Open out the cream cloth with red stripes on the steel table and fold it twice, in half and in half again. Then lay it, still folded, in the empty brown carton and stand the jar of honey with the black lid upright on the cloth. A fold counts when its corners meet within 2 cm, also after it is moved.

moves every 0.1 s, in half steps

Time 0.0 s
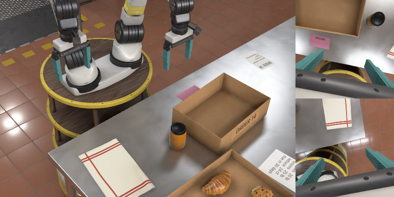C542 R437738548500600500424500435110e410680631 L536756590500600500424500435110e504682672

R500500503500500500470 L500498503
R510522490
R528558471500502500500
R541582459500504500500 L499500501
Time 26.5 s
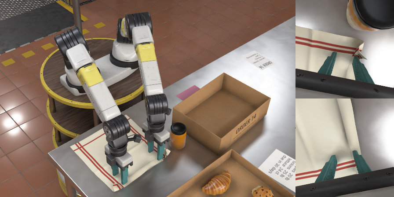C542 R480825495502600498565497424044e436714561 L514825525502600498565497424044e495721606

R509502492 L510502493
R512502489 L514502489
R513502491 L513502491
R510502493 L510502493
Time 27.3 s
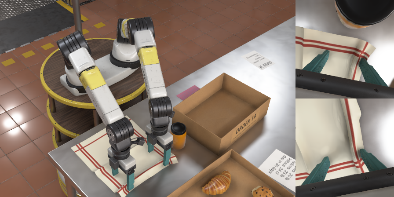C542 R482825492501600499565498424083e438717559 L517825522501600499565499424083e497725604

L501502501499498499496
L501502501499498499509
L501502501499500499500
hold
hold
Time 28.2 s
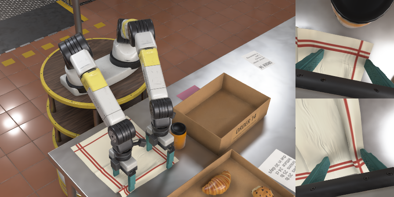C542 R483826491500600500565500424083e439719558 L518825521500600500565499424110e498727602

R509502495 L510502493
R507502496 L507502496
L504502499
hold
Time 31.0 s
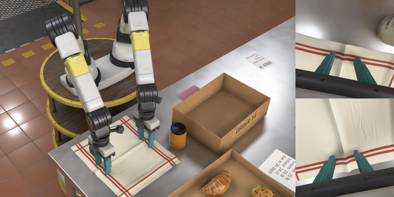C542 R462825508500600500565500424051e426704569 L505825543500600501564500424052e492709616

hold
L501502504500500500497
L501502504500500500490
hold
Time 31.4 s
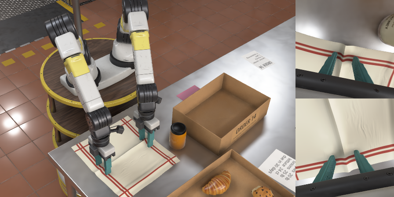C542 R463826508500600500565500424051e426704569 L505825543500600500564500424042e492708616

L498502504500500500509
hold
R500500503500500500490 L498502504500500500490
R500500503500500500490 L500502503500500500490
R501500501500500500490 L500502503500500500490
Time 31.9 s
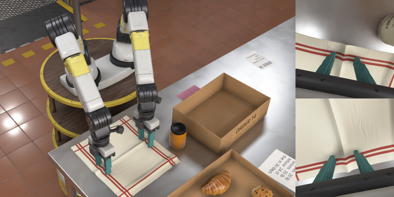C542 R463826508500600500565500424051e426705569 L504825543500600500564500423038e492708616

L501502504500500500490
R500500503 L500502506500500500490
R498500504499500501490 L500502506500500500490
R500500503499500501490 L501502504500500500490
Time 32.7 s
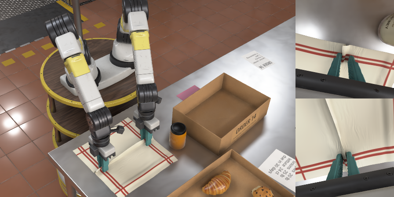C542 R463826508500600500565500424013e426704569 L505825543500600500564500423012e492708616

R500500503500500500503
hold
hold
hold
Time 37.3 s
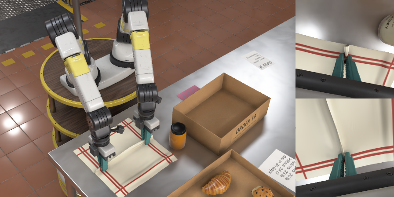C542 R463825508500600500565500424007e426704569 L504825543500600500564500423008e492708616

R500496503499500499495
L500496503500500500500
hold
hold
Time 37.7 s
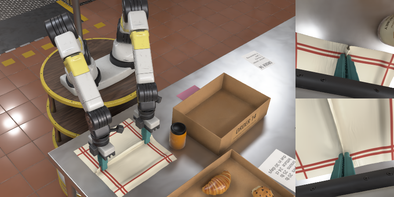C542 R463825508501600500565500424003e426704569 L505825544500600500565500424002e492708617

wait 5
L500500503
hold
hold
R501476501 L501480501
R501454501 L501456501
R503438500 L503438500
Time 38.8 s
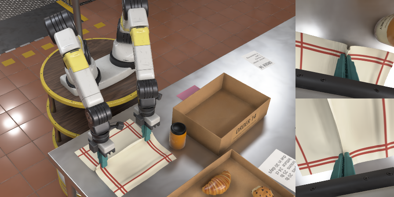C542 R463820508501600500565499424003e425702571 L505820543500600500565500424002e492706618

R504430499 L504430499
R507422496 L506422495
R510416493 L509416492
R512412489 L512414489
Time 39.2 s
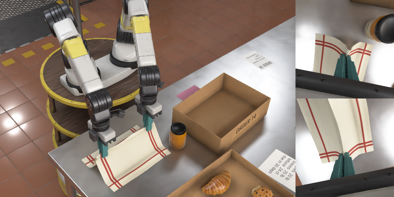C542 R465801506501600500564499424003e425698577 L506801541500600500565500424002e492702623

R515414486501498501500 L514414489
R520416481 L520416484
R525424480 L523424481500498500500
R516454488 L516456488
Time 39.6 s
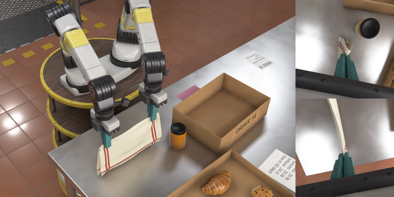C542 R468786502500600500565500424003e427698577 L510786538500600500565500424002e493702623

L506486497
hold
R500498503
L500498503
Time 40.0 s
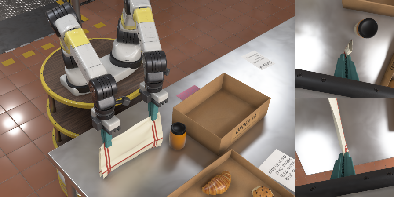C542 R469784501500600500565500424003e427698577 L511784537500600500565500424002e493702623

hold
hold
hold
hold
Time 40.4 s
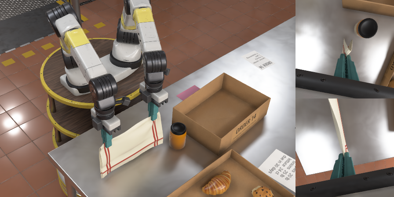C542 R469784501500600500565500424003e427698577 L511784537500600500565500424002e493702623

hold
hold
hold
hold
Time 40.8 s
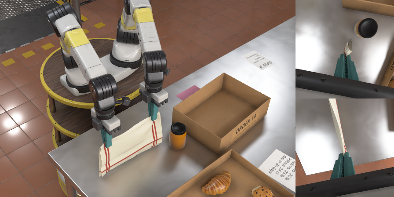C542 R469784501500600500565500424003e427698577 L511784537500600500565500424002e493702623

hold
hold
hold
hold
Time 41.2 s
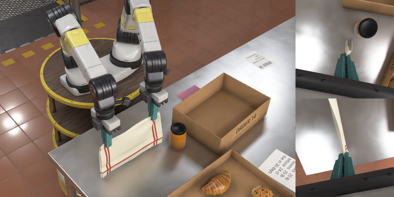C542 R469784501500600500565500424003e427698577 L511784537500600500565500424002e493702623

hold
hold
hold
hold
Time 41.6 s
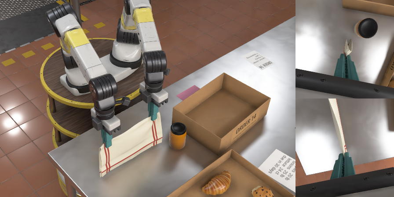C542 R469784501500600500565500424003e427698577 L511784537500600500565500424002e493702623

hold
hold
hold
hold
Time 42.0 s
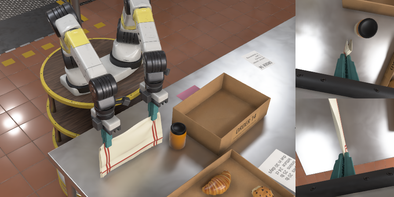C542 R469784501500600500565500424003e427698577 L511784537500600500565500424002e493702623

hold
hold
hold
hold
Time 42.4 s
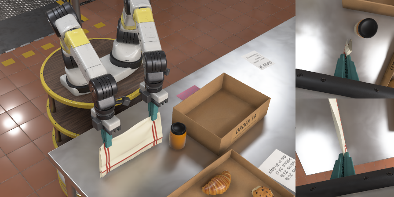C542 R469784501500600500565500424003e427698577 L511784537500600500565500424002e493702623

hold
hold
R496502507499500499500 L497502508499500499500
R478516529492500494500 L478516529493500496500
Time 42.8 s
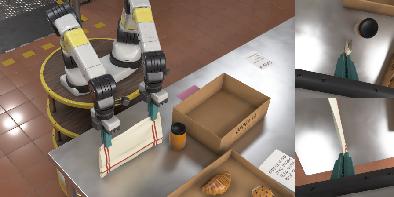C542 R468785502501600499565499424003e427698577 L510785538501600499565499424002e493702623

R459530552488500490500 L457530551488500490500
R450538561485500487500 L450540564483500485500
R453548558483500485500 L451548559483500485500
R456556555485500487500 L457556554485500487500
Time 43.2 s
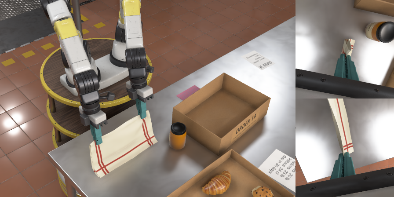C542 R458795514511599488564484425003e418689592 L499795550511599488564484425002e485692637

R457558554485500487500 L459558552485500487500
R457560551486500488500 L459560552486500488500
R457560551489500491500 L459562552489500491500
R459562550490500493500 L460564551490500493500
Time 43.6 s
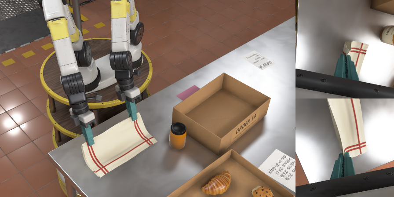C542 R449809525519596479563472427003e414685601 L490809561518596479563472427002e477688644

R460562548490500493500 L462562550490500493500
R465554544490500493500 L465554544492500491500
R469544540492500494500 L469546537493500493500
R475534532494500497500 L476534530495500494500e436514502
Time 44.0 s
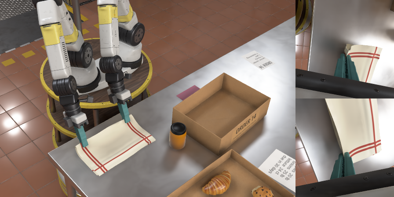C542 R442819533523594473561465429003e409686602 L483820569523594473561465429002e464690645

R484524524497500497500 L484524524494500497500e443512504
R491510514 L491512514
R497502506499500499500
hold
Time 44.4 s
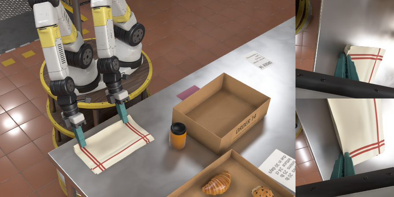C542 R439823535524593472560463430003e406687601 L481823571524593471560463430002e457691646

L500498503
hold
R500498503500500500540 L500498503500500500540
R500496503500500500540 L500498503500500500540
R500496503500500500540 L500496503500500500540
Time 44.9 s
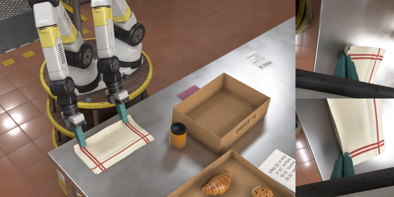C542 R439823535525593472560463429003e406687601 L481823572524593472560463430004e457691646

R498494504500500500540 L498494504500500500540e487502504
R497490506497500500540 L497492506499500499540e486502508
R494482511497500500540 L494482508499500499539e495494515
R493474512501502501533 L495474510501502501500e509488519
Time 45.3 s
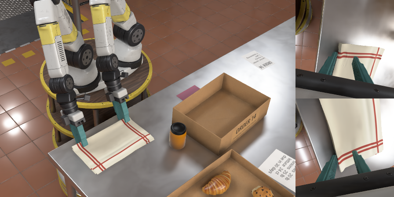C542 R439821536525593471560462430043e407685604 L480821572525593471560462430042e455691648

R495474513510510505500 L504474496510510505500e545488501
R501476510515518508500 L515476475515520508500e579490478
R501478507520524509500 L525474465518524510500
R500476508522528512500 L525472465522526512500
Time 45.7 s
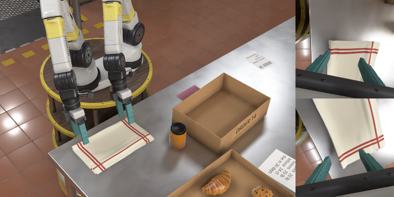C542 R438815538515597480551475418076e411683608 L484815567515597480551475418075e469688646

R498476510524530513500 L524472464524528513500
R500476511522528512500 L525472463521528513500
R504480513522528512500 L522474463521528513500
R505482517522528512500 L520478462522528512500
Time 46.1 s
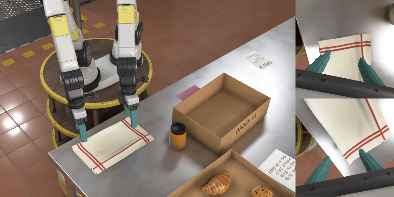C542 R439811540503600495533494406076e413684606 L489809558503600495533494406075e482692637

R508484517515532508500 L517484462517532509500
R512486516506534500500 L511488465508534506500
R514488517499536496500 L507492469501536504500
R514492517497538494500 L504494469500538503500
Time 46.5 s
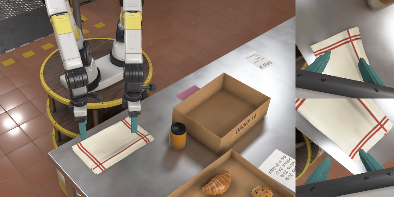C542 R441808543502600498508498400076e414683607 L491807550498600501507501400075e488698628

R515494519496538493500 L504496466500538503500
R516496520496536493500 L503498465501536504500
R516496520497536494500 L501498466501536504500
R518496519497536494500 L500498465500536503500
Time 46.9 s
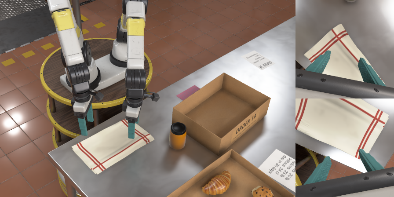C542 R445807547506600495479496402076e415682612 L492807542496600503479503402075e491703622

R516498517497536494500 L498498466500536503500
R518498516497536494500 L494498470501536504500
R524498516497536494500 L489500474500536503500
R529500516500538494500 L484502477499538501500
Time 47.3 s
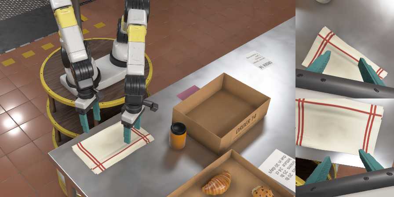C542 R449807550508599491453496412076e415681616 L490807535496600505453502412075e493709615

R535500517502538496500 L474504481499538501500
R541502514502536496500 L469506485499536501500
R544504511502536493500 L464508488497536503500
R544504511502536493500 L462506489497536503500
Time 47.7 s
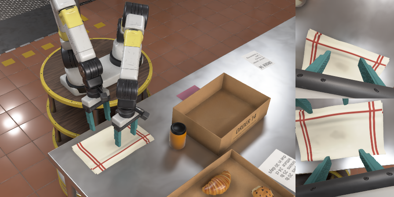C542 R458808552509599490430499429076e416681615 L483808531495600505430500429075e492713612

R531502509502526496500 L472504493499526501500
R513500505
R503498503500502500500
R500498503
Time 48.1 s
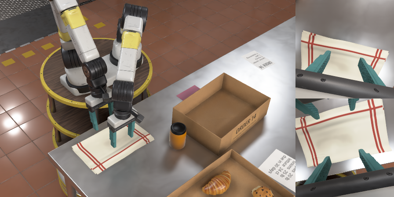C542 R461809553509599490424500435076e417681613 L480809530496600505424500435075e491715610

L500498503500500500500
hold
R500500503500500500476 L500498503500500500476
R500518503 L498518504
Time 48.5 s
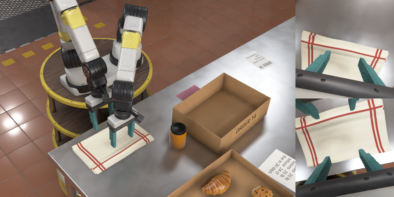C542 R461809553509599490424500435076e417681613 L480809530496600505424500435075e491715610

R498544504 L498544504
R497556506 L498558504
R498552504 L498554504
R498540504 L498540504
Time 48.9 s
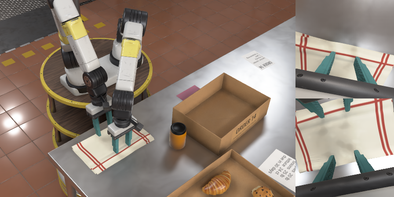C542 R461821553509599490424500435052e419684604 L480821530496600506424501435051e491718608

R497528503e500512467 L498530504
R497520503 L498520504
R498514504 L498514504
R501508504 L500508503
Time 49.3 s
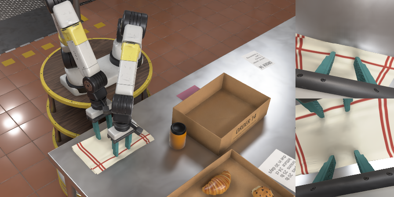C542 R460825553509599490424500435052e419686599 L479825530496600505424500435051e491720606

hold
hold
R500500500500500500490 L501504504500500500490
R500500500500500500490 L501504504500500500490
R500500503500500500490 L500504503500500500490
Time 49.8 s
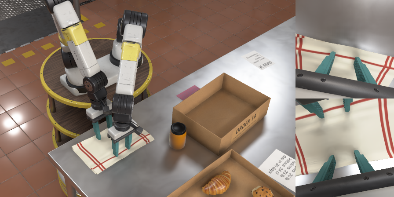C542 R460825553509599490424500435043e419686598 L480825530496600505424500435051e491720607

R500500503
R500500503499500499490 L501502504500500500490
R500500503499500499490 L501502504501500501490
R500500503500500500490 L501504504501500501490
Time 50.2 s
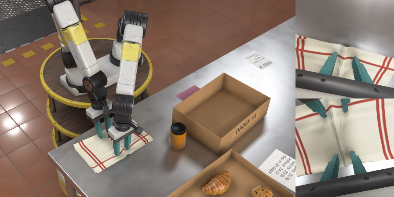C542 R460825553510599489424500435032e419686599 L480825530495600505424500435041e491720606

R500500503500500500490 L501504504501500499490
R500500503500500500490 L500504506500500500490
L498504504500500500490
R499500501500500500504 L501504504500500500490
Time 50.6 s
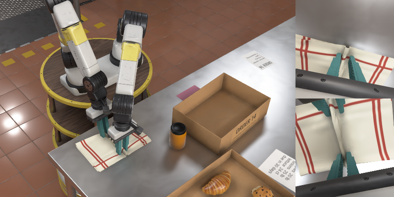C542 R460825553510599489424500435012e419686598 L479825530496600505424500435013e491720607

L501502504500500500490
L501502504501500501504
hold
hold
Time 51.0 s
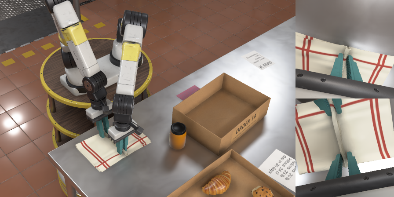C542 R460825553510599490424500435016e419686598 L480825530495600505424499435012e491720606

hold
hold
hold
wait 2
R500496503500500500492 L500500506501500499492
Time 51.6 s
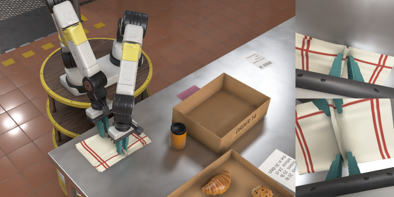C542 R460825553510599490424500435016e419686598 L480825530495600505424500435016e491720606

R500494503500500500492 L500496506501500499492
R500494503500500500492 L500494503500500500492
R500494503
R500494503499500501495
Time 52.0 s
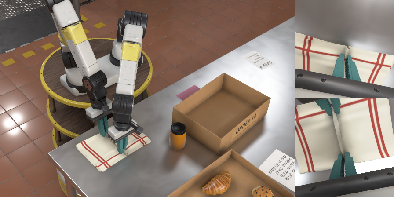C542 R460824553510599490424501435006e419686599 L480825530496600506424500435007e491720606

L500496503500500500495
hold
L500496503
hold
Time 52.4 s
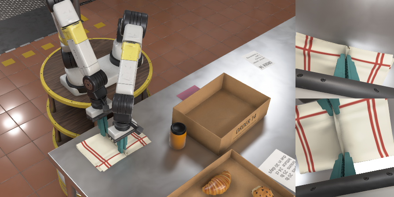C542 R460824553509599489424500435004e419686600 L480824530496600506424500435003e491720607

hold
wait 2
R497478500 L497478500499500501500
R494458497 L494458497
R490444495499500501500 L490442495499500501500
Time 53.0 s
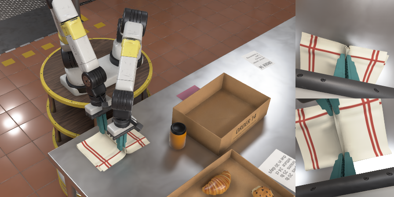C542 R460820552509599489424500435004e418684604 L479820530495600505424499435003e491718608

R488436493497500503500 L486436494497500503500
R476426484496500507500 L478426485494500505500
R467420476493500510500 L468420475493500510500
R459420468491500511500 L461422468491500511500
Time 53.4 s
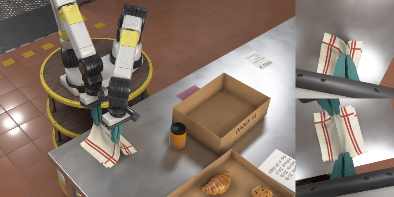C542 R454802548504599485424493435004e416681617 L473802525490599501424493435003e490715610

R454426463490500512500 L454426463490500512500
R446436457488500514500 L446434457488500514500
R443446454487500515500 L445448456487500515500
R464468471491500511500 L464470471
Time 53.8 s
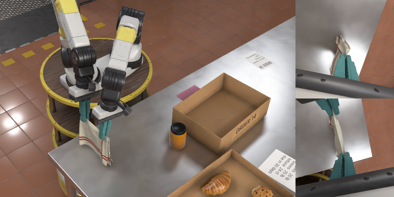C542 R443789538495597477426481436004e415680624 L462789515480598493426480436003e487717608

L489488491496500504500
L500498503
hold
hold
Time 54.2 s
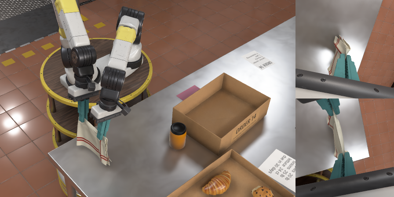C542 R442789538494597476426479436004e415680624 L462789515480598492426479436003e487717608

hold
R500498503
hold
hold
